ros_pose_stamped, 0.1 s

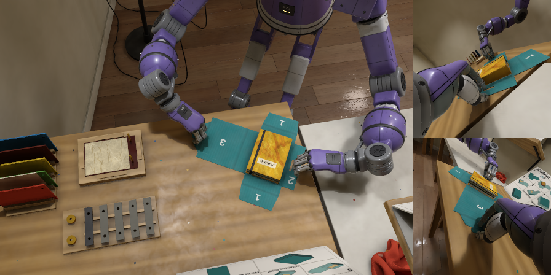R 512 -124 836, 2 10 -100, 15 98 10, 14, tips 15 33 124, 21 62 125, 4 62 125, -13 62 122. L 494 222 840, 14 -43 -89, -27 85 -45, 10, tips 15 -35 124, 21 -60 125, 4 -60 125, -12 -60 122. Base. Camera 1033 138 1902, -43 -18 -88, -40 92 0
right_pose: {position: {x: 0.5119, y: -0.1238, z: 0.8364}, orientation: {x: 0.078, y: 0.996, z: 0.049, w: 0.005}}
right_gripper: {position: 0.0137}
right_thumb: {thumb_x: 0.0153, thumb_y: 0.0332, thumb_z: 0.1243}
right_index: {index_x: 0.0210, index_y: 0.0620, index_z: 0.1255}
right_middle: {middle_x: 0.0039, middle_y: 0.0618, middle_z: 0.1252}
right_ring: {ring_x: -0.0125, ring_y: 0.0625, ring_z: 0.1216}
left_pose: {position: {x: 0.4939, y: 0.2218, z: 0.8398}, orientation: {x: -0.151, y: 0.961, z: -0.230, w: 0.037}}
left_gripper: {position: 0.0100}
left_thumb: {thumb_x: 0.0150, thumb_y: -0.0348, thumb_z: 0.1239}
left_index: {index_x: 0.0210, index_y: -0.0599, index_z: 0.1250}
left_middle: {middle_x: 0.0043, middle_y: -0.0597, middle_z: 0.1249}
left_ring: {ring_x: -0.0124, ring_y: -0.0603, ring_z: 0.1217}
base: {forward: 0.0000, left: 0.0000, turn_left: 0.000}

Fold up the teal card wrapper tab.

right_pose: {position: {x: 0.5117, y: -0.1157, z: 0.8354}, orientation: {x: 0.078, y: 0.996, z: 0.050, w: 0.005}}
right_gripper: {position: 0.0159}
right_thumb: {thumb_x: 0.0148, thumb_y: 0.0309, thumb_z: 0.1241}
right_index: {index_x: 0.0209, index_y: 0.0618, index_z: 0.1249}
right_middle: {middle_x: 0.0039, middle_y: 0.0616, middle_z: 0.1249}
right_ring: {ring_x: -0.0125, ring_y: 0.0624, ring_z: 0.1217}
left_pose: {position: {x: 0.4949, y: 0.2149, z: 0.8389}, orientation: {x: -0.151, y: 0.961, z: -0.231, w: 0.037}}
left_gripper: {position: 0.0119}
left_thumb: {thumb_x: 0.0151, thumb_y: -0.0328, thumb_z: 0.1248}
left_index: {index_x: 0.0210, index_y: -0.0600, index_z: 0.1250}
left_middle: {middle_x: 0.0043, middle_y: -0.0592, middle_z: 0.1249}
left_ring: {ring_x: -0.0124, ring_y: -0.0609, ring_z: 0.1218}
base: {forward: 0.0001, left: -0.0001, turn_left: 0.000}
